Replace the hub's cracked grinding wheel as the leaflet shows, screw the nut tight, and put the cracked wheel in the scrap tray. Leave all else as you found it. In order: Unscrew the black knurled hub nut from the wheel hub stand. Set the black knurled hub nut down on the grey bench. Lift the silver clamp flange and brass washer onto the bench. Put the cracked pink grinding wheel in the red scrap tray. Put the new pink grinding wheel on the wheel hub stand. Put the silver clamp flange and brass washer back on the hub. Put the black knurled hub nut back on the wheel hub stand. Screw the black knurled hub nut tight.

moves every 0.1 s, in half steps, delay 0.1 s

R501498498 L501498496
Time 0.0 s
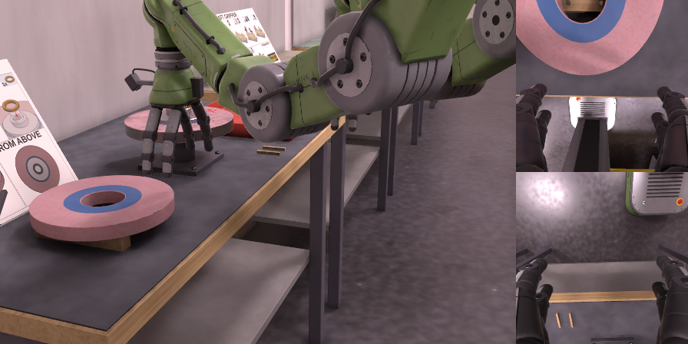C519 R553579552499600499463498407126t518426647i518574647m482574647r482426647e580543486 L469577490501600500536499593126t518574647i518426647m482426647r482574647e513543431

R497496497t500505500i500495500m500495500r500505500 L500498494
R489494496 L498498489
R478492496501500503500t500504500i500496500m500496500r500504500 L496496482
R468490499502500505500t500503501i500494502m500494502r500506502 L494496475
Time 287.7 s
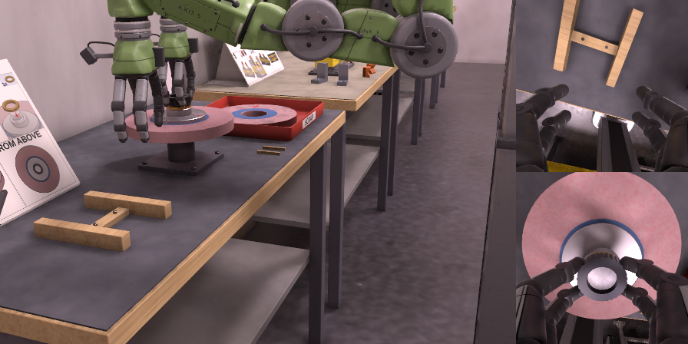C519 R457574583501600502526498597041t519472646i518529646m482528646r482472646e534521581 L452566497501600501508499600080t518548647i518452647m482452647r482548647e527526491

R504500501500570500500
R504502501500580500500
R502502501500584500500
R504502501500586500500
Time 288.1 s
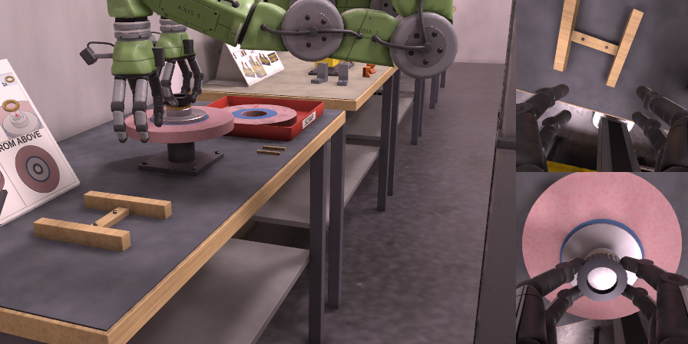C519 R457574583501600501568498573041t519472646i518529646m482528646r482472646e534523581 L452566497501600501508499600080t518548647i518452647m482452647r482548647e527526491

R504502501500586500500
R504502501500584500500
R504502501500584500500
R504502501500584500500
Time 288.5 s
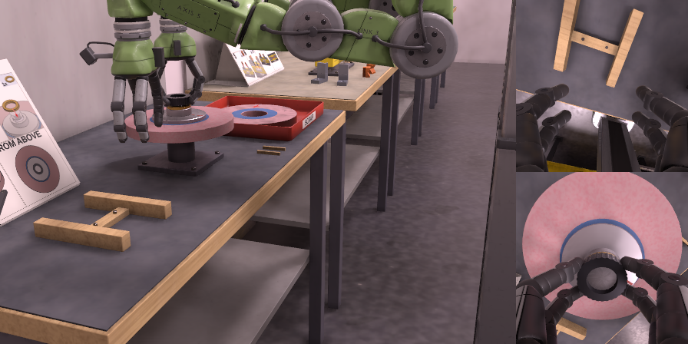C519 R458574583501600500599499510041t519472646i518529646m482528646r482472646e533527581 L452566497501600501508499600080t518548647i518452647m482452647r482548647e527526491

R504502501500584500500t499524491i501465486r501534486
R504502501500584500500
R504500501500584500500
R504500501500586500500
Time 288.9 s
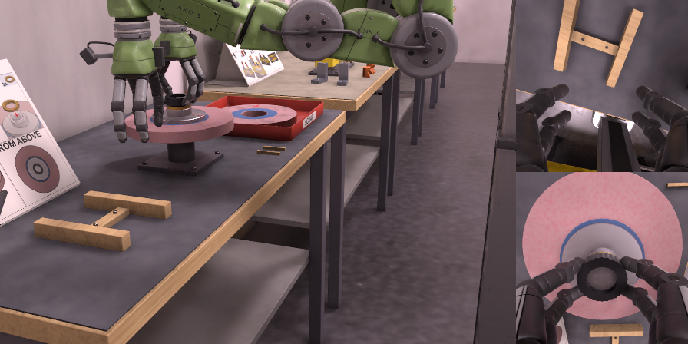C519 R458574583501600499590499456041t519472646i518529646m482528646r482472646e533529581 L452566497501600501508499600080t518548647i518452647m482452647r482548647e527526491

R504502499500586500500
R504500499500584500500
R504500499500584500500
R504500499500584500500
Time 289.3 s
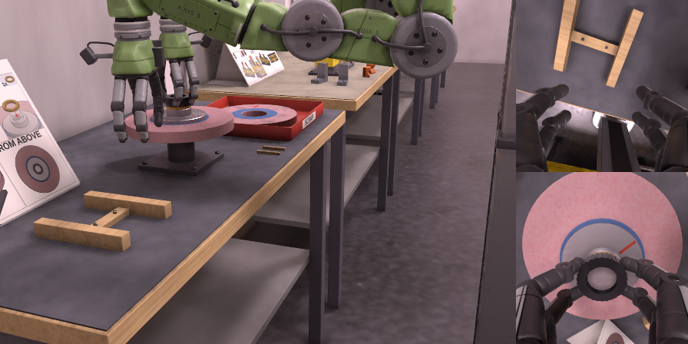C519 R458574582501600499546499411041t519472646i518529646m482528646r482472646e532531581 L452566497501600501508499600080t518548647i518452647m482452647r482548647e527526491

R504500499500584500500
R504500499500584500500
R504500499500584500500
R504500499500584500500
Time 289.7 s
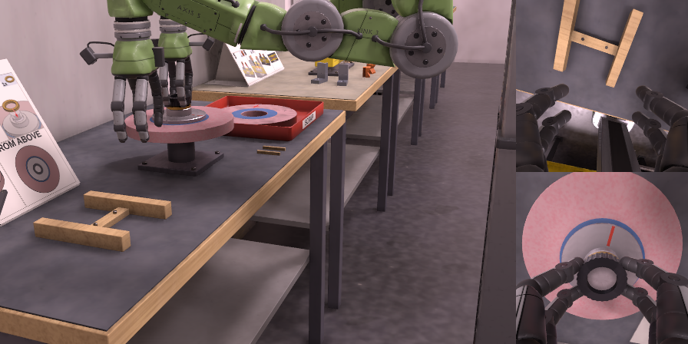C519 R458574582500600499476499403041t519472646i518529646m482528646r482472646e531533581 L452566497501600501508499600080t518548647i518452647m482452647r482548647e527526491

R504500499500584500500
R504500499500584500500
R504500499500586500500
R504498499500584500500
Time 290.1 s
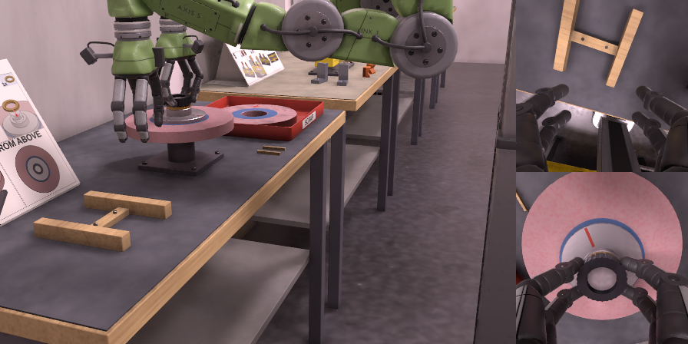C519 R457574582499600499423499436041t519472646i518529646m482528646r482472646e531534581 L452566497501600501508499600080t518548647i518452647m482452647r482548647e527526491

R504498499500584500500
R504500499500584500500
R504500499500576500500
R504498499500568500500
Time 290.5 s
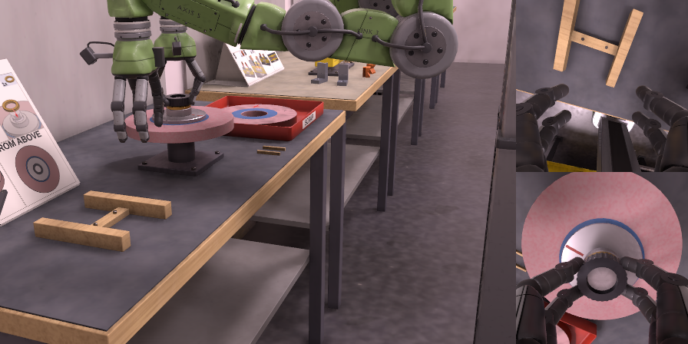C519 R457574582499600500401499486041t519472646i518529646m482528646r482472646e531535581 L452566497501600501508499600080t518548647i518452647m482452647r482548647e527526491

R503498499500558500500i501464485m501466486r501534486
R503500499500548500500
R504498499500536500500i501465485m501466486r501534486
R503498499500526500500i501465485m501466486r501534486
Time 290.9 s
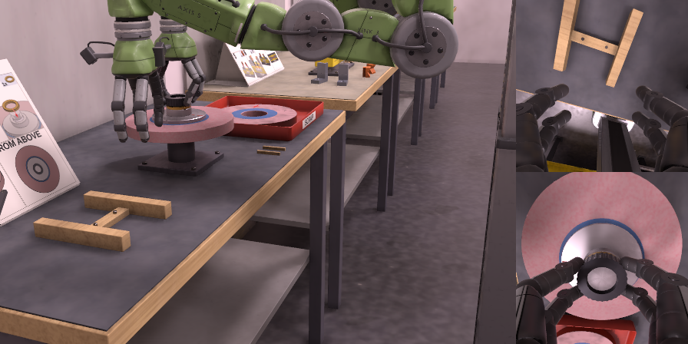C519 R457574583499600501404499526041t519472646i518529646m482528646r482472646e530536581 L452566497501600501508499600080t518548647i518452647m482452647r482548647e527526491

R503498499500514500500i501464485m501466486r501534486
Ri501465486m501466486r501534486
Ri501465485m501466486r501534486
Ri501465485m501466486r501534486
Rt499521493i501469489m501471489r501530489
Rt500509498i500486497m501487497r501513497
Rt500499500i500500501m500500501r500500501
Rt500499500i500501500m500501500r500499500
Rt500499500i500501500m500501500r500499500
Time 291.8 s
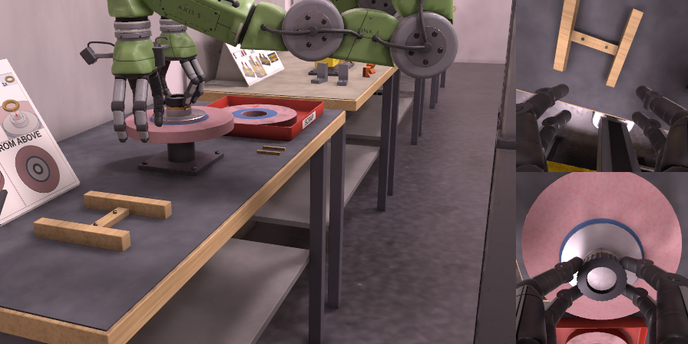C519 R456574583499600501406499535046t519469646i518531646m482530646r482469646e530536581 L452566497501600501508499600080t518548647i518452647m482452647r482548647e527526491

Rt500499499i500502499m500502499r500499499
Rt500496500i500504500m500504500r500496500
Rt499493500i500506500m500507500r500494500
Rt499495501m500507501r500494501
Rm500504500r500497500
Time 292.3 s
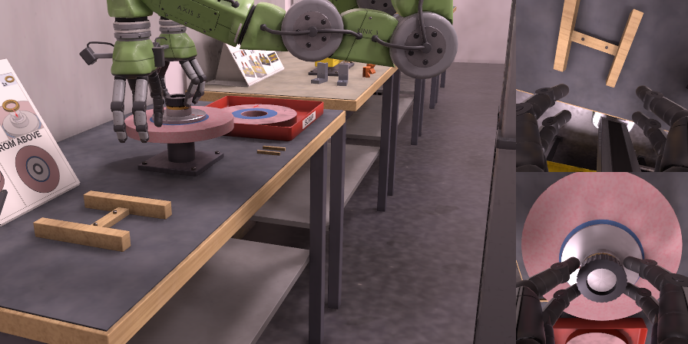C519 R456574582499600501406499535056t519464646i518536646m482535646r482465646e530536581 L452566497501600501508499600080t518548647i518452647m482452647r482548647e527526491

Rm500501500
R506498502500492500500
R506498502500480500500
R504498501500466500500
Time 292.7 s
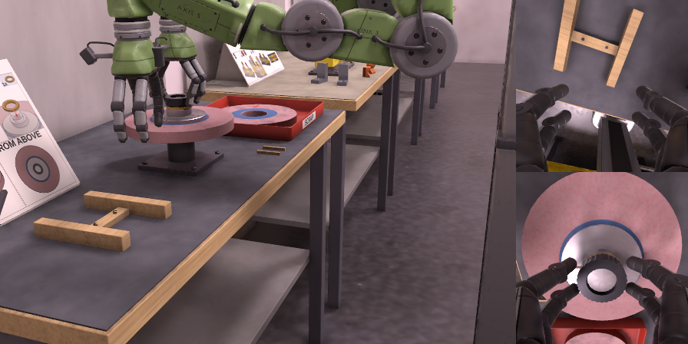C519 R457574582499600501405499531058t518463647i518537646m482538646r482463646e530536581 L452566497501600501508499600080t518548647i518452647m482452647r482548647e527526491

R504498501499454502500
R504498501499440502500
R504496501500428500500
R506498502500416500500
